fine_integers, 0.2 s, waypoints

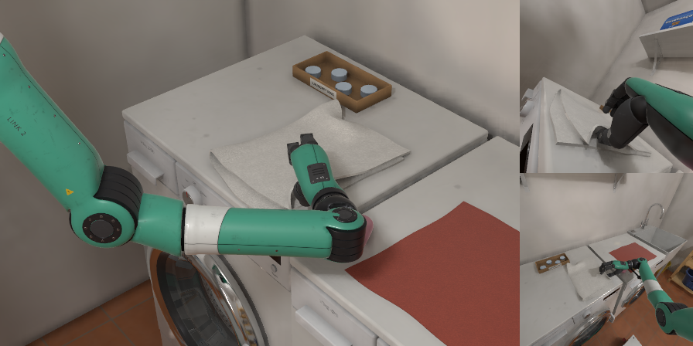R 623 -108 50, 37 63 -68, 34 59 73, 41, tips 22 28 153, 30 88 154, 6 90 155. Camera -152 -1028 962, 48 64 -60, 79 -62 -4
62302,-10772,4973,7032,26112,11281,4051,2153,2849,15297,2966,8840,15433,603,9039,15474

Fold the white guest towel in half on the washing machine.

60800,-11117,4965,7007,26133,11329,3560,2113,3274,15234,2945,8552,15361,603,8841,15396
